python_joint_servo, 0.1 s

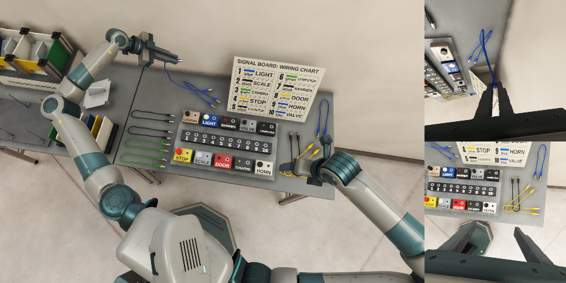R joints 130 54 -102 127 -65 82 -126, 468 -217 332, 16 15 -98, 31 -95 -10, 100. L joints 87 72 -74 85 -63 62 -53, 694 455 281, 52 -56 -65, 82 54 18, 12. Torso joints 713. Base. Camera 150 -52 1157, 30 17 -94, 50 -87 0
right.servo_j([2.264, 0.939, -1.778, 2.211, -1.138, 1.425, -2.198])
right.gripper.move(0.100)
left.servo_j([1.516, 1.263, -1.294, 1.491, -1.099, 1.084, -0.921])
left.gripper.move(0.012)
torso.move(0.713)
base.move(0.000, 0.000, 0.000)

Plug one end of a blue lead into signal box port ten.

right.servo_j([2.197, 0.846, -1.757, 2.273, -1.268, 1.255, -2.168])
left.servo_j([1.615, 1.227, -1.262, 1.438, -1.105, 1.237, -0.971])
left.gripper.move(0.000)
